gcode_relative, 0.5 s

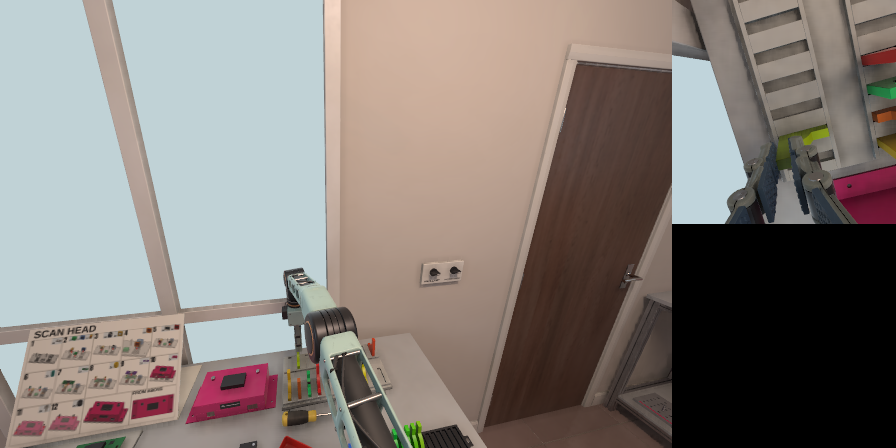R 720 125 82, 0 0 -100, -100 0 0, 13. Base. Camera 12 117 756, 94 -18 -28, -19 -98 0

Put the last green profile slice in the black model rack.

G91 G1 X-1.3 Y-0.9 Z29.3 A0.0 B0.0 C0.0 S8.5
